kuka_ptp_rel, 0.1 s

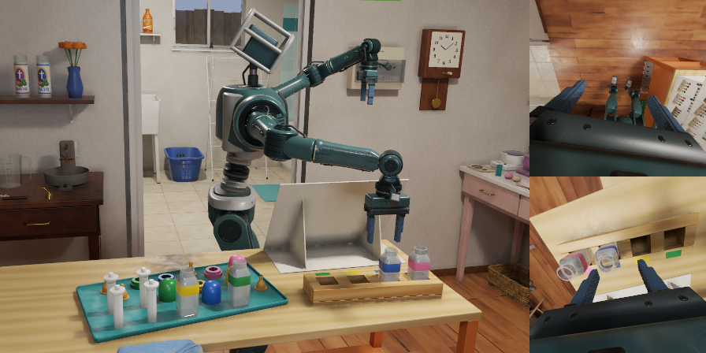R joints 77 86 -82 72 -89 85 66, 374 -634 164, 0 0 -100, -99 -15 0, 68. L joints 114 30 -82 74 -74 115 -131, 495 176 447, 0 0 -100, 0 -100 0, 110. Torso joints 480. Base. Camera -48 -2035 689, 6 97 -25, 100 -6 3

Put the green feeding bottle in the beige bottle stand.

R: PTP_REL {A1 -0.69, A2 4.95, A3 -0.17, A4 3.81, A5 0.86, A6 -0.58, A7 -1.95}
L: PTP_REL {A1 -0.06, A2 -0.05, A3 -0.03, A4 -0.17, A5 -0.07, A6 -0.02, A7 -0.14}
